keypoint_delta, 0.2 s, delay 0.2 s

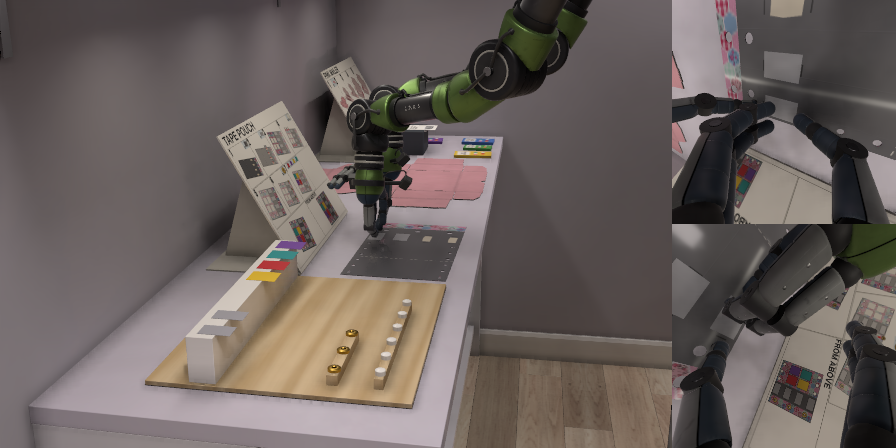R 37 492 1747, -52 68 -52, -64 -71 -28, 126, tips 0 -73 147, 12 74 147, -12 74 147. L 70 526 1703, 11 90 42, -23 44 -87, 20, tips 0 19 146, 12 -18 146, -12 -18 147. Base. Camera 562, -1 29 96, 100 3 0

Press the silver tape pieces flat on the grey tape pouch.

R500508499497499498499496500t500495498i500499500m500500500 L498501500498502497500498505t500500500i500500501m500500500 B500500500
